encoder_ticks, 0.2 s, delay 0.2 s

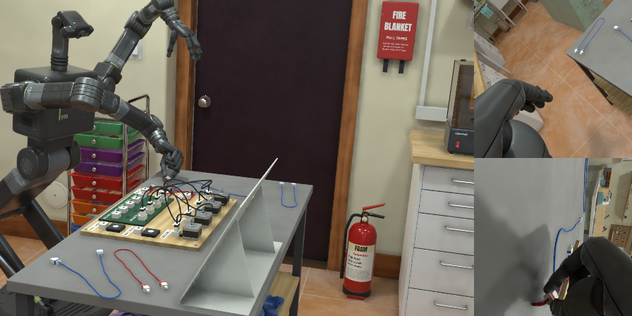R joints 106 2 -119 88 -132 86 -121, 575 -46 877, 26 -70 -67, 94 35 0, 0, tips 1 38 122, 17 52 124, 7 45 63, -10 43 56, -22 41 51. L joints 4 137 39 99 123 -76 35, 406 269 1261, 0 0 -100, -100 0 0, 96, tips 15 12 123, 21 -106 124, 4 -106 125, -13 -107 122, -28 -104 102. Torso joints 231. Base. Camera 1767 -1789 1498, -45 85 -25, 88 48 5
3257,2075,691,3052,542,3026,673,0,1,38,122,17,52,124,7,45,63,-10,43,56,-22,41,51,2090,3601,2496,3173,3451,1178,2449,96,15,12,123,21,-106,124,4,-106,125,-13,-107,122,-28,-104,102,231,0,0,2048

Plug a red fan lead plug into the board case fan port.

3248,2059,690,3028,541,3021,670,0,1,37,123,17,53,124,7,45,63,-10,43,56,-22,41,51,2090,3602,2496,3173,3452,1178,2450,96,15,12,123,21,-106,124,4,-106,125,-13,-107,122,-28,-104,102,231,0,0,2048
